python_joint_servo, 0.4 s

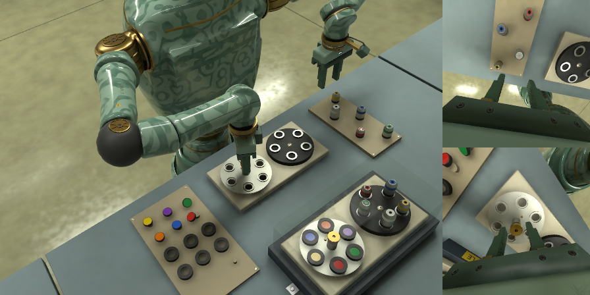R joints 104 30 -103 125 -120 94 6, 367 -90 931, 0 0 -100, -86 51 1, 40. L joints 118 70 -107 144 128 -104 105, 316 261 985, -1 0 -100, 0 -100 0, 47. Torso joints 298. Camera 936 -494 1764, -58 34 -74, 58 81 -8
right.servo_j([1.819, 0.528, -1.802, 2.174, -2.096, 1.639, 0.109])
right.gripper.move(0.040)
left.servo_j([2.058, 1.225, -1.860, 2.508, 2.229, -1.811, 1.830])
left.gripper.move(0.047)
torso.move(0.298)

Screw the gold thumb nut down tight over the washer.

right.servo_j([1.821, 0.529, -1.801, 2.175, -2.093, 1.641, 0.108])
right.gripper.move(0.032)
